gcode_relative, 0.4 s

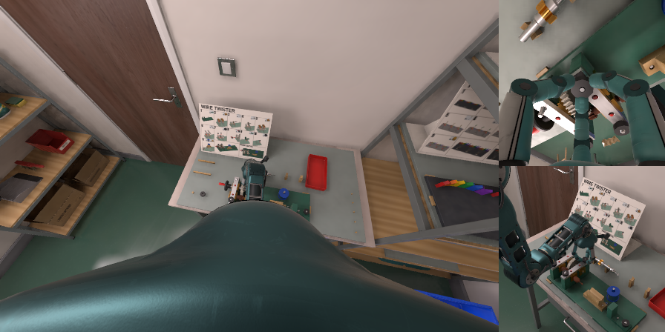R 461 17 124, 0 -1 -100, -97 -25 0, 22, tips 0 -19 151, 17 10 152, -17 10 152. Base. Camera 97 4 912, 50 3 -87, 7 -100 0

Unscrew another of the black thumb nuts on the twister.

G91 G1 X-1.0 Y0.2 Z-0.3 A0.3 B0.5 C38.5 S7.3
M100 (thumb) 0.0 7.3 -4.6
M100 (index) -7.5 -5.3 -8.3
M100 (middle) 8.4 -5.2 -8.3
